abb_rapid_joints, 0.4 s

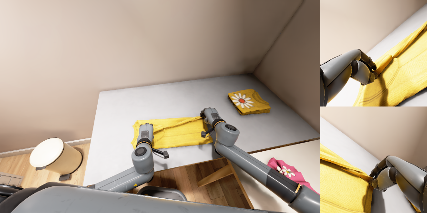R joints 3 54 -44 108 -24 -33 79, 550 -205 807, 41 6 -91, 90 14 41, 0, tips 17 41 122, 24 57 124, 6 58 124, -13 53 121. L joints -9 33 -57 119 -50 -69 82, 417 94 809, 39 6 -92, -91 -15 -39, 0, tips 17 -41 121, 24 -57 124, 6 -57 123, -13 -54 121. Torso joints 658. Base. Camera 125 8 1407, 62 7 -78, 11 -99 0
T_ROB_R: MoveAbsJ [2.9,53.9,-43.6,108.2,-24.2,-32.8,78.7], vmax, fine, tool0;
T_ROB_R: g_MoveTo 0.1;
T_ROB_R: Set_thumb [17.1,40.7,121.9];
T_ROB_R: Set_index [24.4,57.1,124.3];
T_ROB_R: Set_middle [5.6,57.5,124.2];
T_ROB_R: Set_ring [-13.1,53.0,121.3];
T_ROB_L: MoveAbsJ [-9.1,32.7,-56.9,119.0,-49.5,-69.3,82.4], vmax, fine, tool0;
T_ROB_L: g_MoveTo 0.0;
T_ROB_L: Set_thumb [17.2,-40.9,121.4];
T_ROB_L: Set_index [24.4,-57.2,123.8];
T_ROB_L: Set_middle [5.6,-56.8,123.5];
T_ROB_L: Set_ring [-13.2,-53.6,121.0];
Set_torso [657.9];
Set_base [0.0,0.0,0.0];

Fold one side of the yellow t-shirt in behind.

T_ROB_R: MoveAbsJ [1.4,53.1,-42.6,107.8,-27.9,-31.8,80.4], vmax, fine, tool0;
T_ROB_R: g_MoveTo 0.0;
T_ROB_R: Set_thumb [17.1,37.7,122.9];
T_ROB_R: Set_index [24.4,58.1,124.3];
T_ROB_R: Set_middle [5.6,58.5,124.2];
T_ROB_R: Set_ring [-13.1,58.0,121.3];
T_ROB_L: MoveAbsJ [-9.5,33.0,-57.3,118.5,-51.3,-68.8,83.9], vmax, fine, tool0;
T_ROB_L: g_MoveTo 0.9;
T_ROB_L: Set_thumb [17.2,-36.9,122.4];
T_ROB_L: Set_index [24.4,-58.2,123.8];
T_ROB_L: Set_middle [5.6,-59.8,124.5];
T_ROB_L: Set_ring [-14.2,-59.6,121.0];
